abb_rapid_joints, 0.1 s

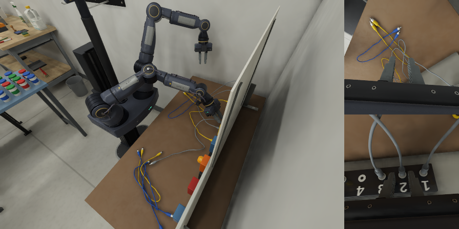R joints -65 97 -77 56 55 40 21, 647 168 898, 65 -1 -76, 2 100 0, 25. L joints 80 12 49 87 -9 74 -89, 380 464 1057, 16 -25 -95, 83 55 0, 25. Torso joints 513. Base. Camera 753 -469 1652, -39 53 -76, 85 53 -6
T_ROB_R: MoveAbsJ [-65.0,97.3,-77.4,55.7,55.2,40.3,21.3], vmax, fine, tool0;
T_ROB_R: g_MoveTo 25.3;
T_ROB_L: MoveAbsJ [79.8,11.8,49.2,87.2,-8.8,74.0,-88.5], vmax, fine, tool0;
T_ROB_L: g_MoveTo 24.6;
Set_torso [512.6];
Set_base [0.0,0.0,0.0];

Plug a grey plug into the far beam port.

T_ROB_R: MoveAbsJ [-70.6,93.1,-76.9,62.5,54.1,41.4,19.5], vmax, fine, tool0;
Set_base [0.2,0.1,0.0];
